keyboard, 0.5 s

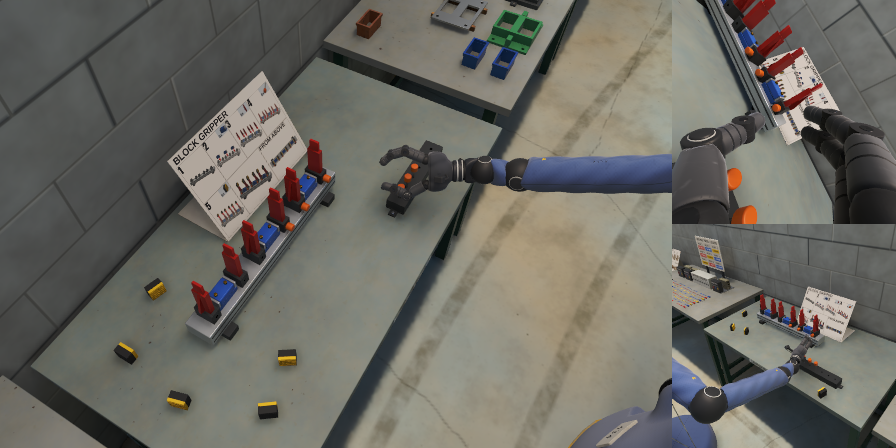R 151 1220 1032, -99 14 8, -7 -80 60, 49, tips 0 -37 177, 15 35 178, -15 35 178. Base. Camera 1379, 0 82 57, 100 0 0

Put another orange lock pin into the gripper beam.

> d84 f20 w71 k45 q2 j1 x1
